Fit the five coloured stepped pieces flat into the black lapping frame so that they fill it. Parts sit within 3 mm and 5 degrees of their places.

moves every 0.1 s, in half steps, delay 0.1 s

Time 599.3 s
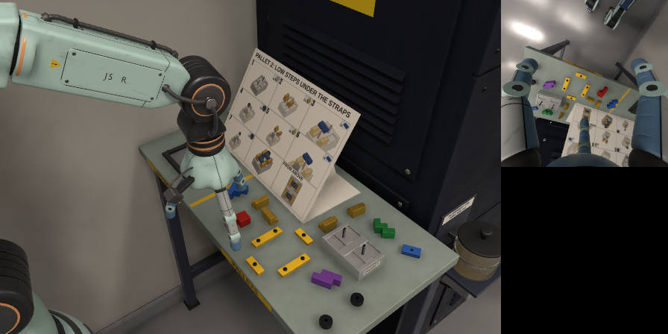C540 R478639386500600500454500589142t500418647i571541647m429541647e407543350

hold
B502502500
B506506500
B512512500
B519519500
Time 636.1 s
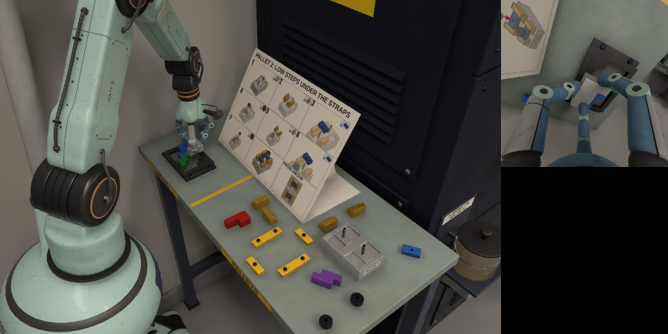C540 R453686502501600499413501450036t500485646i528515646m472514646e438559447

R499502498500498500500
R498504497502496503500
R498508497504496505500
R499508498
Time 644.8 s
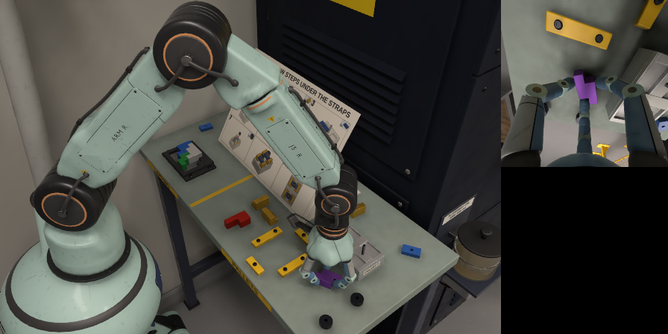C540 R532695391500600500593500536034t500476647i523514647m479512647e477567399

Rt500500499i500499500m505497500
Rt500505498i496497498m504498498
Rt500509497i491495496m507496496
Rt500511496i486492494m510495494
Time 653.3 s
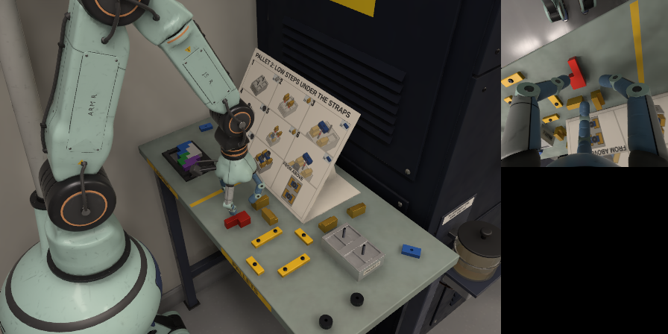C540 R485686439499600501533499594050t500467646i529517647m471517647e446550417

R500514497
hold
R500500500
hold
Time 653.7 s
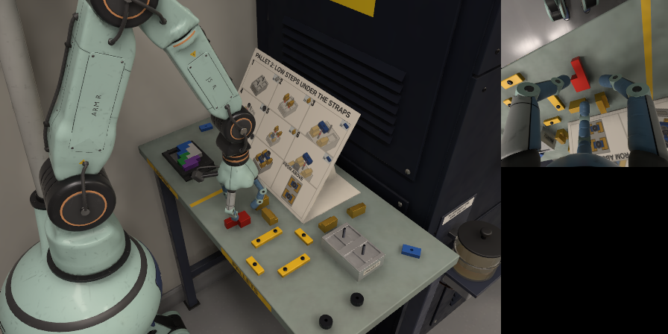C540 R485689438500600500533500595050t500467646i529517647m471517647e449551418

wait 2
R500510500t500502500i496498499m503498499
R500520500t500505499i492495498m507496498
R500522500t500502500i497498499m502498500
R500520500i501501501m499500501
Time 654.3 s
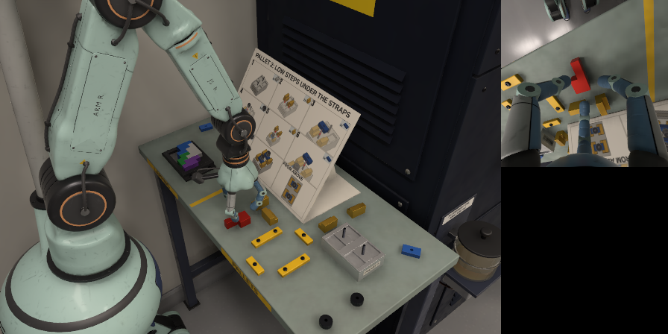C540 R485691438500600500533500595044t500469646i526515646m474515646e450552419

R500518500i503502501
R500516500
Rt500499500m499501500
hold
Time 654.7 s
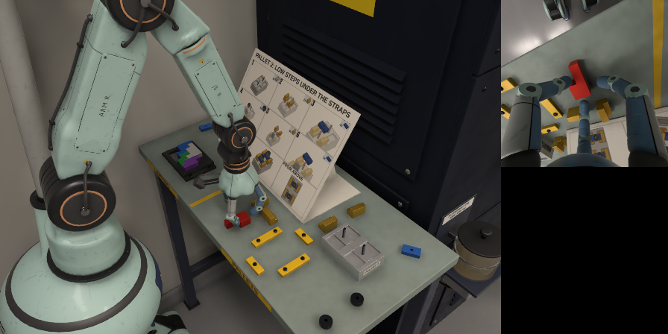C540 R485695438500600500533500595045t500470646i526515647m474515647e454554421

hold
hold
Rt500504500i496497500m504498500
hold
Rt500504500i496497500m504498500
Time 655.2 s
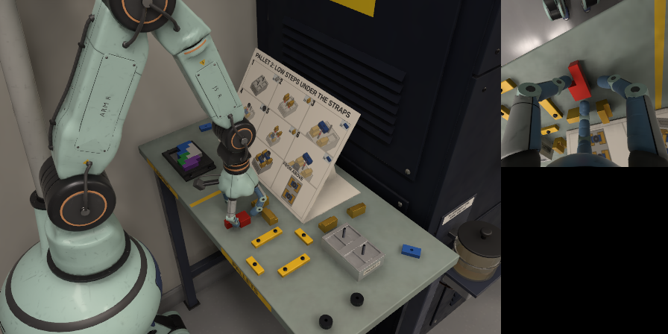C540 R485695438500600500533500595044t500470646i526515647m474515646e454554421

Rt500504500i495498500m504497500
Rt500504500i495498500m504497500
Rt500504500i495498500m504497500
Rt500499500i496497500m500500499
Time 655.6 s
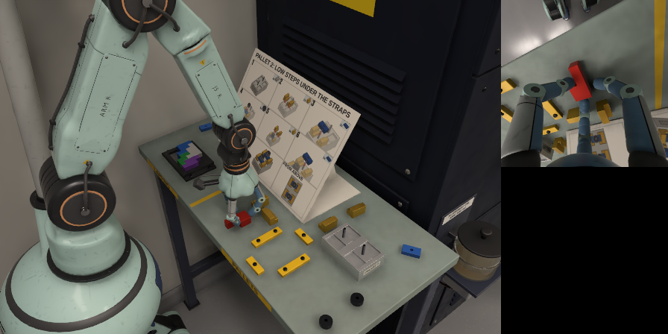C540 R485695438500600500533500595033t500475647i520512647m478513647e454554421

Ri496497500m499500500
Ri496497500
Ri495497500
Ri495497500
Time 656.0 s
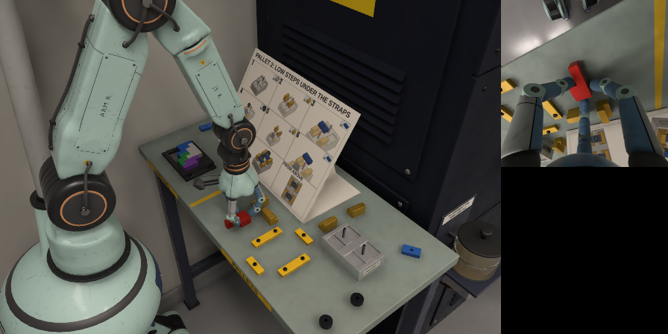C540 R485695438500600500533500595030t500474647i515509647m478513647e454554421

Ri495497500
Ri497498500
Rt500504499i496498497m505497498
Ri496498497m507497498
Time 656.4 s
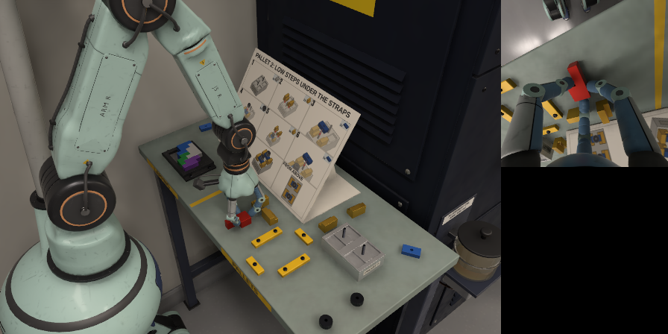C540 R485695438500600500533500595027t500473647i511506647m477513647e454554421

Rt500504499m506497498
Rt500505498i495497497m506496497
Rt500506498i494496497m507495497
Rt500507498i493496496
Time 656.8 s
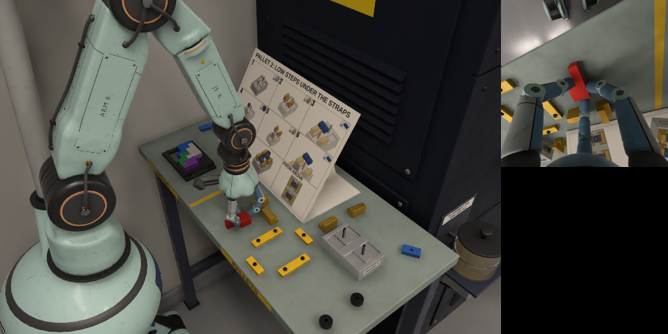C540 R485695438500600500533500595024t500475646i510506646m480512646e454554421

hold
Rm507495497
Ri493495496
Rm508494497
Rt500507497
R501492502
R501476502t500508497m508494496
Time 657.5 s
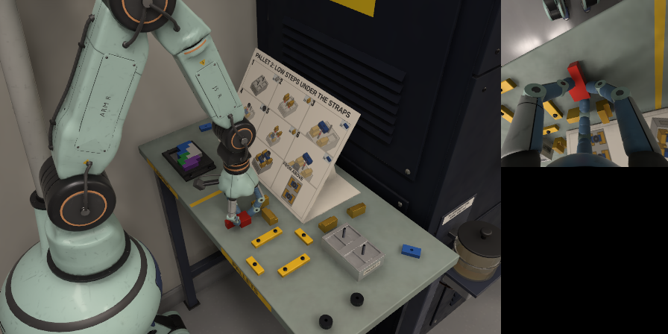C540 R485695438500600500533500595023t500475646i510506646m480512646e454554421

R493454508500490500500i492495496
R482436519500472500500m509493496
R466438540500456500500
R449454564498446501500t500509497i491494495m510493496
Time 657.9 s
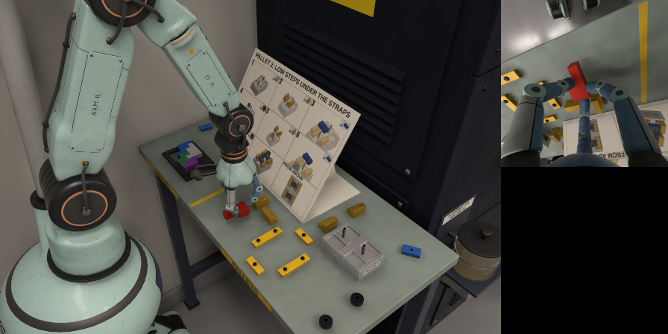C540 R483686440500600500524500597023t500475646i510505646m480512646e446550417

R435476579498442501500
R432490585498442501500
R431498583498442501500
R429502582501442502500
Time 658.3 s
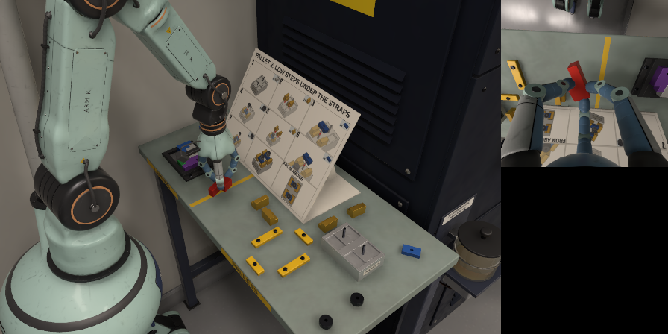C540 R471679456501600499482502598023t500475646i509505646m480512646e437547418

R429502584501442502500
R429502584501442502500
R429502584498442501500
R429502584498442501500
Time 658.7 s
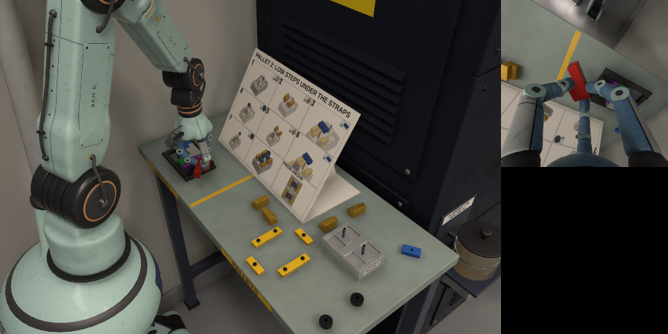C540 R456679474502600498442502582023t500475646i509505646m480512646e435549426

R431504583501442502500
R431508580501442502500
R436514574501446502500i493495495m510492495
R449522561500456500500
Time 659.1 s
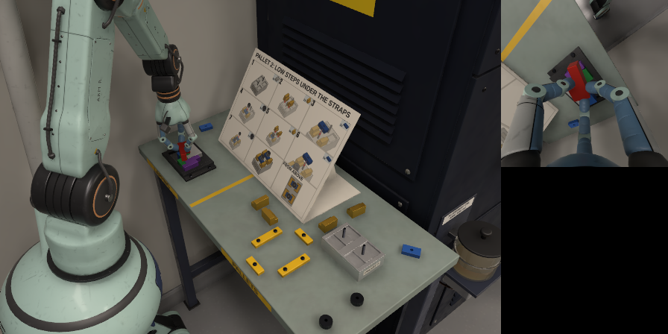C540 R441680491503600498413503549023t500475646i509505646m480512646e432552437

R464528541500468500500
R482528519501484502500
R495520507
hold
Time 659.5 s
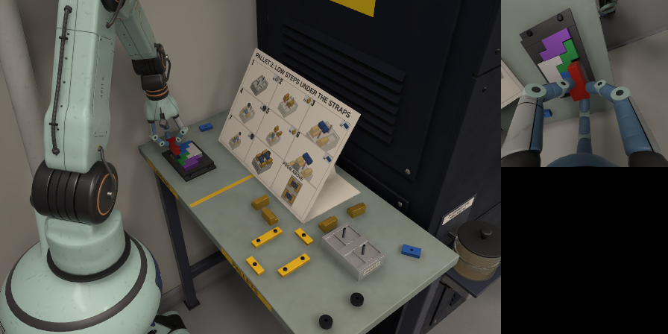C540 R433685501504600499404504527023t500475646i509505645m480512646e430556447

hold
hold
Ri493495497m509492495
hold
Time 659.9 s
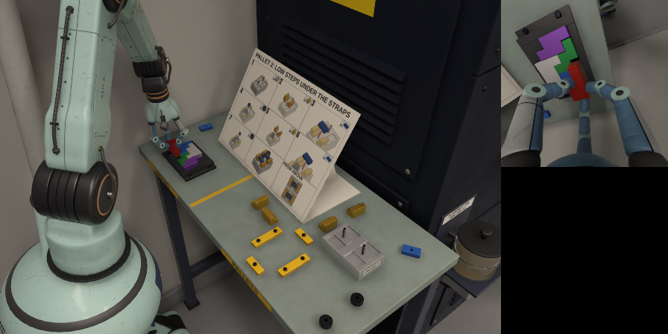C540 R433686501503600499404503527023t500475646i509505645m480512646e430557447

hold
R499502498502500499500
R498506494504500499500
R498508497504500499500
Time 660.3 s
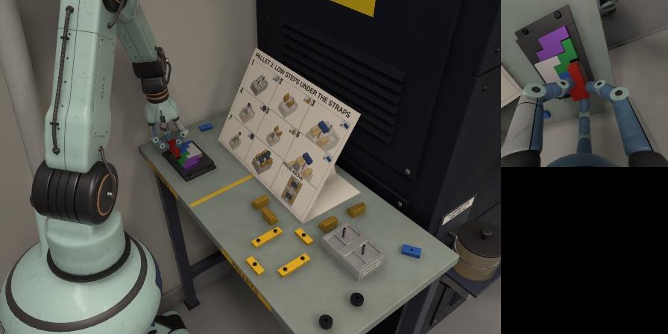C540 R433686501504600500404503527023t500475646i509505646m480511646e430557447

R499508498
R500508500
R502508499499500498500
R502506499499500496500
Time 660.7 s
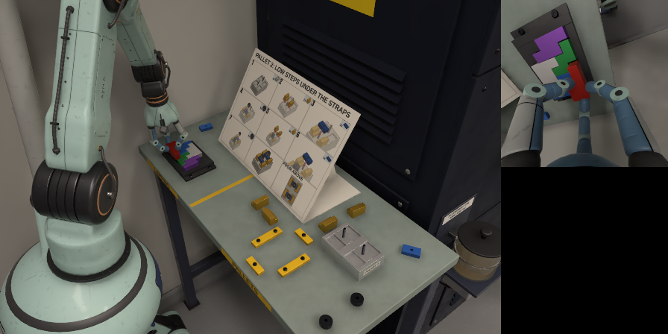C540 R433688501504600501404503527023t500475646i509505646m480511646e430557448

R503504500
R503504500499500498500
R504504499499500498500
R503504500499500496500t500510496i494495496
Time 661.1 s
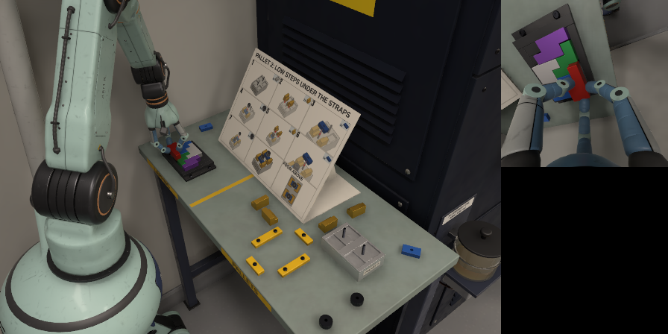C540 R434689501506600501404506527023t500475646i509505646m480511646e430558449

R500504500498500494500
R500504500497500492500
R498504501495500491500
R498504501497500492500
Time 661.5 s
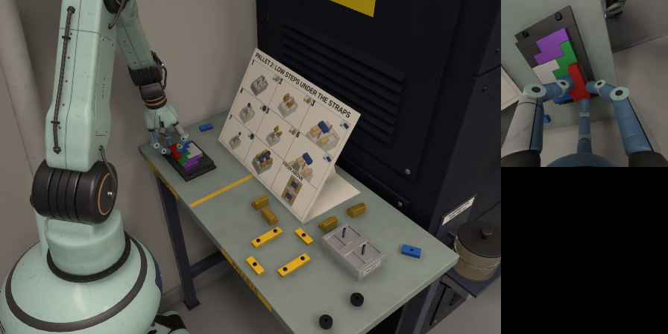C540 R434690500511599499404511527023t500475646i510505646m480512646e429559450

hold
hold
hold
Rt500505498i497498498m504496498
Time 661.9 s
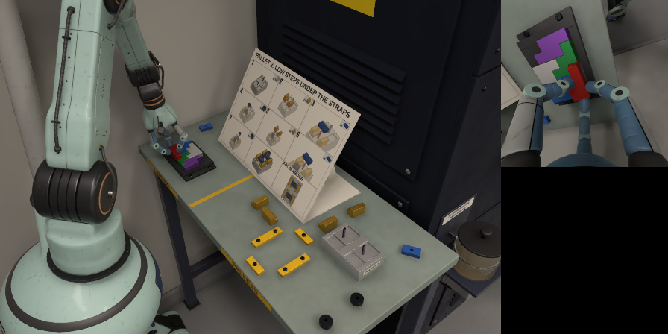C540 R434691501513599497405513527023t500475646i510505646m480512646e428559452

Rt500500499i499500500m501500500
Rt500498500i502501500m498501500
Rt500496500i504502500m496502500
Rt500491500i514508500m491504500
Rt500495500i516510500m494503500
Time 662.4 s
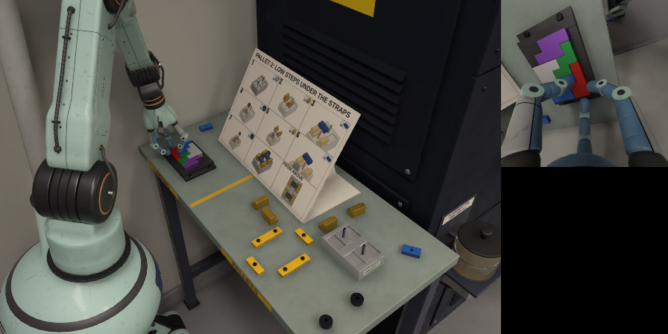C540 R434691501513599498405513527030t500472646i513507646m477514646e428559452

hold
hold
hold
hold
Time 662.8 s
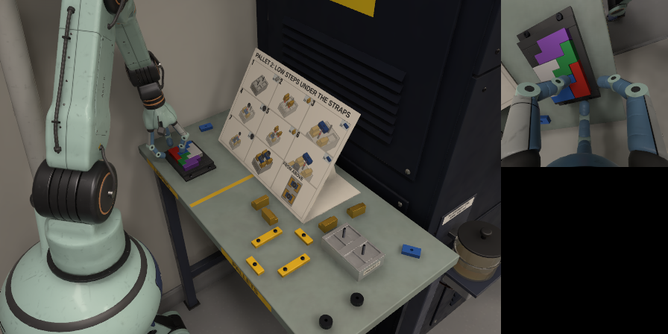C540 R434691501513599498405513527047t500468646i527516646m472516646e428559452

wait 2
R500486500
R499468498
R498446491501500504500
R498428481502500509500
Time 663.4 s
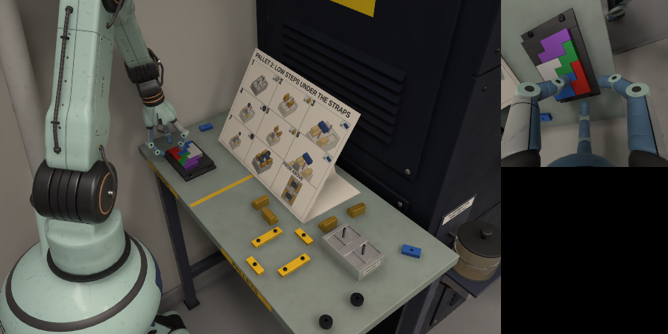C540 R434687500513599498405513527048t500468646i527516646m472516646e428558449

R497422464502500512500
R496426450503500513500
R494438451502500512500
R494452457499500508500
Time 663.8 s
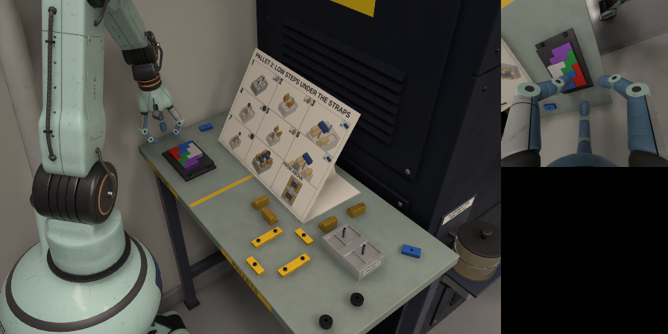C540 R433672493505600500404505527048t500468646i527516646m472516646e428549432

R496468470499500506500
R498480481
R498492491500500503500
R499498498
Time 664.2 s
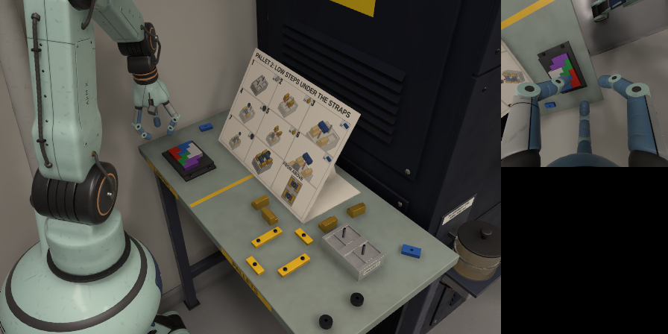C540 R431664486501600501404501527048t500468646i527516646m472516646e427545420

R500500500
hold
hold
hold
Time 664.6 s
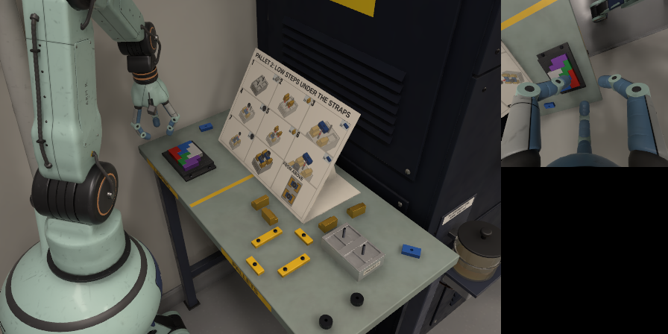C540 R431664486500600501404500527048t500468646i527516646m472516646e427545420

hold
hold
hold
hold
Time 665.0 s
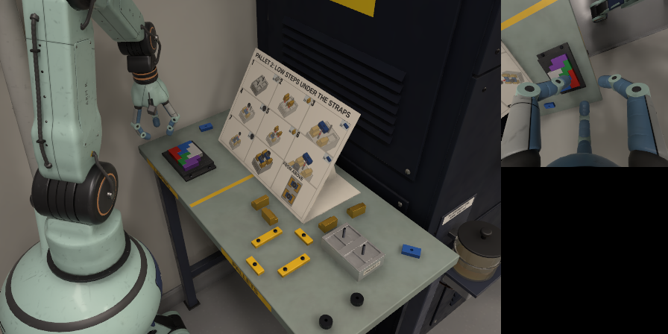C540 R431664486500600501404500527048t500468646i527516646m472516646e427545420

hold
hold
hold
hold
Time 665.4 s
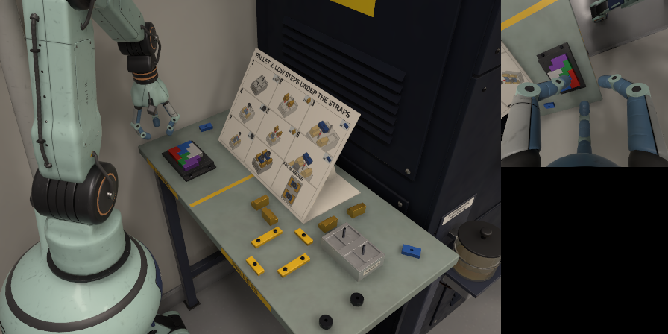C540 R431664486500600501404500527048t500468646i527516646m472516646e427545420

done
